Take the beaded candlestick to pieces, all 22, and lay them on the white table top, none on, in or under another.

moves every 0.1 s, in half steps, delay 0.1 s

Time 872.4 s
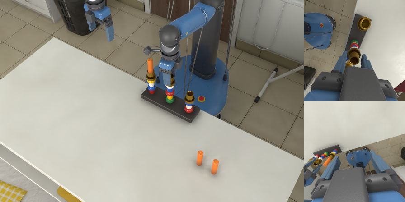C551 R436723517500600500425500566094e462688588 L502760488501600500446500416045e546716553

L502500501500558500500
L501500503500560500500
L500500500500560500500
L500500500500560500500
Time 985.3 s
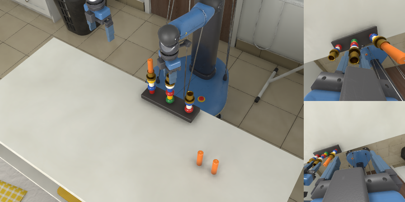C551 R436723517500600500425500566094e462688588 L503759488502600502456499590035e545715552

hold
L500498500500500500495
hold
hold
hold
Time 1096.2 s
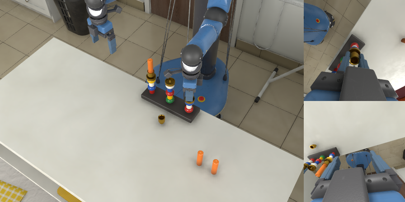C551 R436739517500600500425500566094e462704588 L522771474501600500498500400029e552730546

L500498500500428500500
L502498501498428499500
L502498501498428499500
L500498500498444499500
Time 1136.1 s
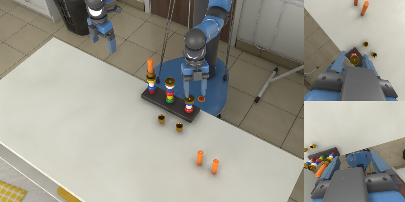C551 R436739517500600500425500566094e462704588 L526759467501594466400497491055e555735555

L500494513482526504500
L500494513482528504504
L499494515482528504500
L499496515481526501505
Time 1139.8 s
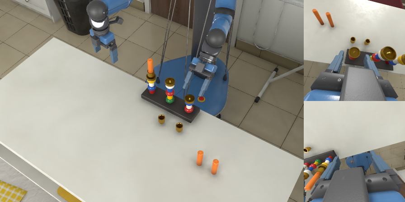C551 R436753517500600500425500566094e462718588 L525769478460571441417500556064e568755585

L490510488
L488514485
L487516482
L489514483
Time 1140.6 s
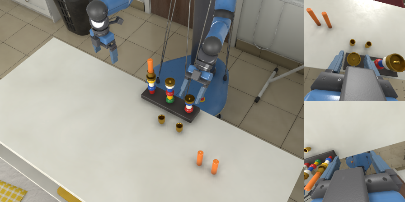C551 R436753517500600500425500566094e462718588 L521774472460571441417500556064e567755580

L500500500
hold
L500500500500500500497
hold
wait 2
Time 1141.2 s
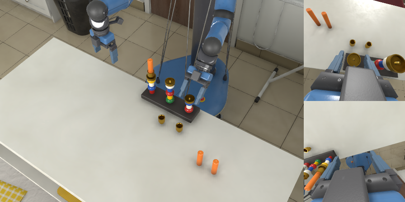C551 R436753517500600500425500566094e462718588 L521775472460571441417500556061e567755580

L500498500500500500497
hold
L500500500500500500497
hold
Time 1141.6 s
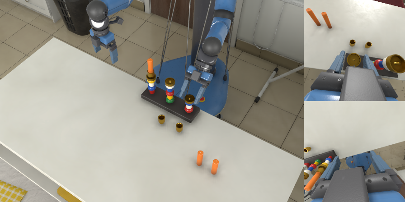C551 R436753517500600500425500566094e462718588 L521775472460571441417500556055e567754580

L500500500500500500497
hold
L500498500500500500497
hold
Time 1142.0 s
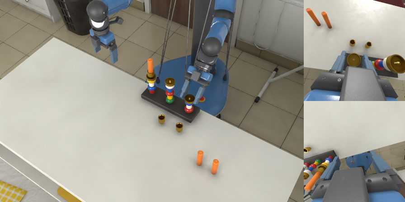C551 R436753517500600500425500566094e462718588 L521775472460571441417500556049e567754580

L501500503500500500497
L501500503
L500498500500500500497
hold
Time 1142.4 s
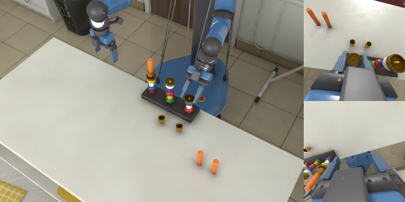C551 R436753517500600500425500566094e462718588 L521774472460571441417500556043e567755580

L500500500500500500497
hold
L500500500500500500497
hold
hold
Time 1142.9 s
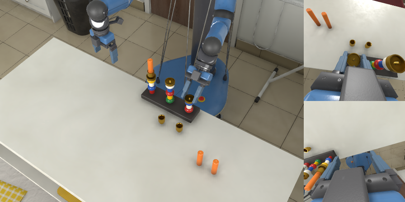C551 R436753517500600500425500566094e462718588 L521774472460571441417500556042e567754580

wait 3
L500502500
hold
hold
L500500500
L500496500
L501492498
L501488498
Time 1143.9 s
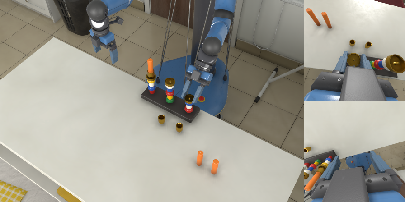C551 R436753517500600500425500566094e462718588 L521774472460571441417500556042e567754580

L500486500
L500486500
L499488502
L499488502
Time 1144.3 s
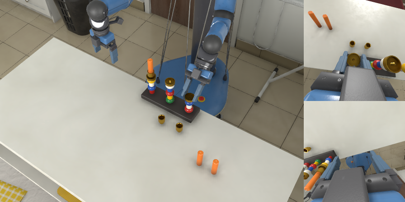C551 R436753517500600500425500566094e462718588 L521771472460571441417500556042e566754579

L500488500
L500486500
L500488500
hold
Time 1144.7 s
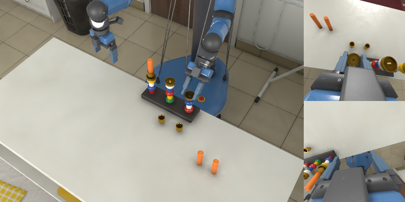C551 R436753517500600500425500566094e462718588 L521769472460571441417500556042e566754578

hold
hold
L502498492
L506498480
L511496465
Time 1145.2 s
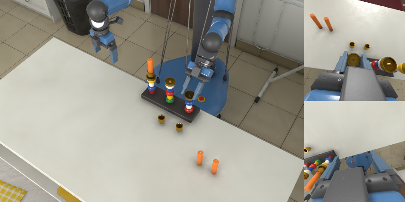C551 R436753517500600500425500566094e462718588 L521768470460571441417500556042e566754576

L517496450
L523500435
L523506426
L513512423
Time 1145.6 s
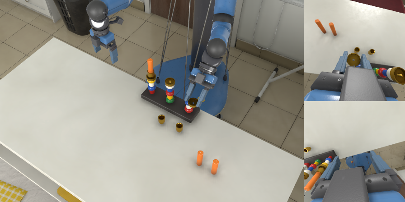C551 R436753517500600500425500566094e462718588 L525768458460571441417500556042e564752565

L498520422
L485528426
L474534434
L471540439
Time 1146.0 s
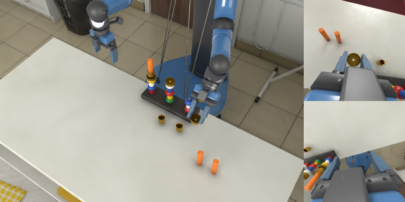C551 R436753517500600500425500566094e462718588 L523774441460571442417500556042e561747551

L471542439
L469542439
L469542439
L473540452
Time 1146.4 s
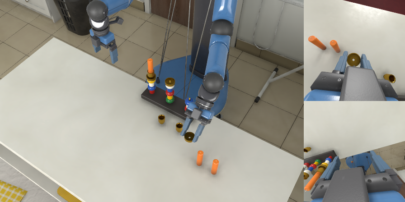C551 R436753517500600500425500566094e462718588 L517784427460571442417500556042e557740537

L480538469
L487538486
L495538497
L499532502
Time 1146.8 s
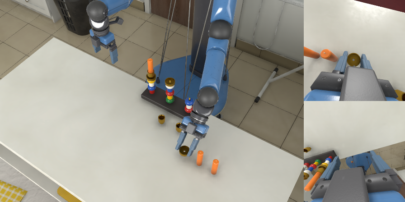C551 R436753517500600500425500566094e462718588 L513793421460571441417500556042e555735531

L499520502
L499508502
L500502500
hold
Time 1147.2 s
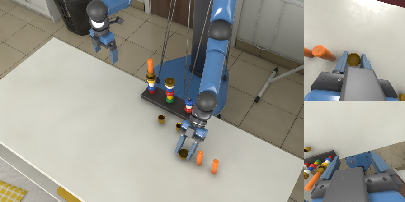C551 R436753517500600500425500566094e462718588 L513797421460571441417500556042e555734530

hold
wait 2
L499500502
L499502502
L498502499
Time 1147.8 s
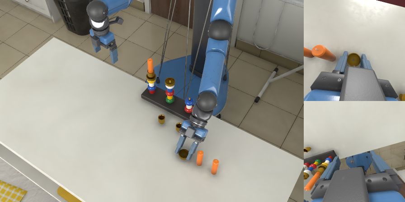C551 R436753517500600500425500566094e462718588 L513797421460571441417500556042e555734530

hold
hold
L500500500
L500502500
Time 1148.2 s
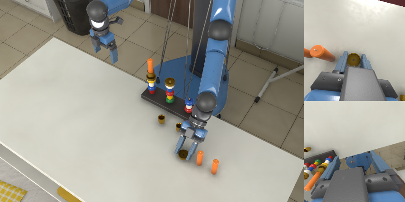C551 R436753517500600500425500566094e462718588 L513797421460571441417500556042e554734530

hold
L501502503
hold
L500502500
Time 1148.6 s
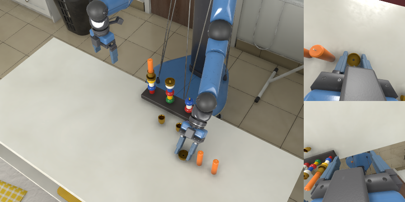C551 R436753517500600500425500566094e462718588 L513798421460571441417500556042e554734530

hold
L500500500
hold
L499502502
L500502500
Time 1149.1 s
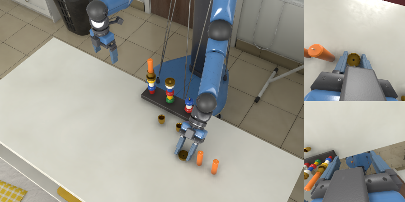C551 R436753517500600500425500566094e462718588 L513799420460571441417500556042e554733529

hold
L502502501
L502504501
L500500500
hold
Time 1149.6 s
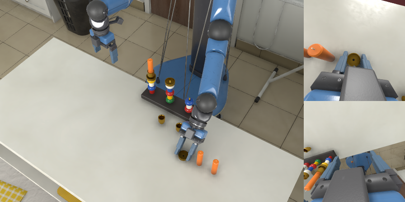C551 R436753517500600500425500566094e462718588 L513799420460570441417500556042e554733529

hold
hold
hold
hold
L500500500500500500514
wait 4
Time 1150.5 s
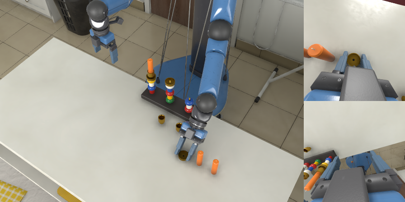C551 R436753517500600500425500566094e462718588 L513799420460571441417500556052e554733529

hold
hold
hold
L504494505
L509486509
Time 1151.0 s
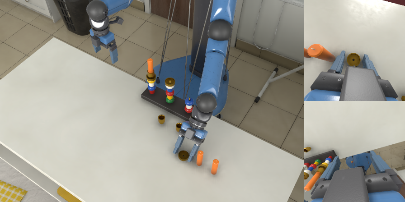C551 R436753517500600500425500566094e462718588 L513798421460571441417500556056e555734530

L513470518
L516458526
L518452530
L518454530
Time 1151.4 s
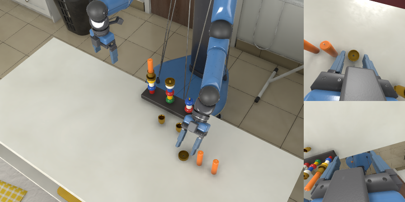C551 R436753517500600500425500566094e462718588 L516790426460571441417500556056e557740538

L513466523
L509480514
L506490505
L502498501
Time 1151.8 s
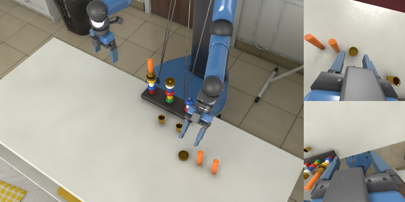C551 R436753517500600500425500566094e462718588 L519785430460571441417500556056e559743542

hold
hold
L503496511
L508492520
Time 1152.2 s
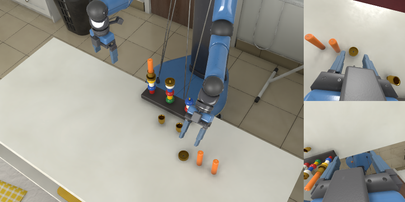C551 R436753517500600500425500566094e462718588 L519785430460571441417500556056e559743543

L515486533
L521478545
L527472560
L533468567
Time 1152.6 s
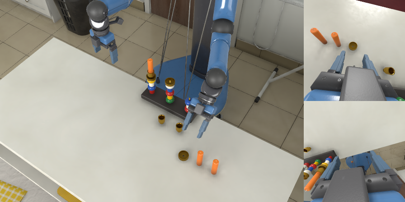C551 R436753517500600500425500566094e462718588 L523780440460571441417500556056e562748553

L532470571
L532474573
L528476576
L523480577
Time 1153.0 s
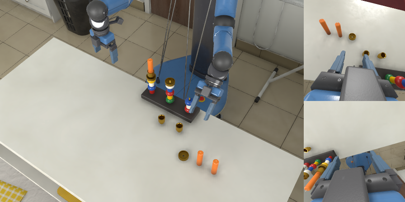C551 R436753517500600500425500566094e462718588 L531774457460571441417500556056e566753568

L520488578
L514496580500500500504
L501498580
L487500572
